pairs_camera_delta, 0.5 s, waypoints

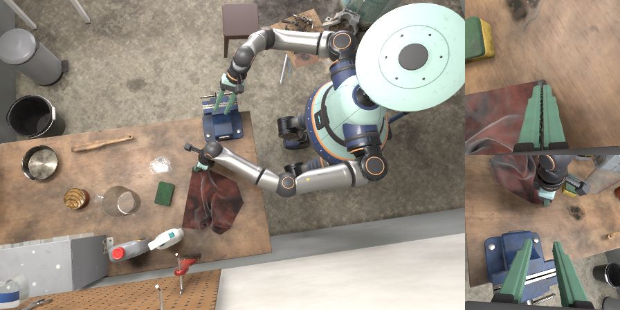R -42 -171 1191, -36 68 64, -93 -21 -30, 30. L -151 54 1337, -36 31 88, 27 -87 41, 2. Camera 1353, 1 -19 -98

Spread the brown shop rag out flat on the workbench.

R: position x=+0 y=+1 z=-1 rotation rx=+0.2 ry=+0.1 rz=-0.1 | L: position x=+25 y=-10 z=+13 rotation rx=+13.3 ry=+3.5 rz=+6.4 grip=+27
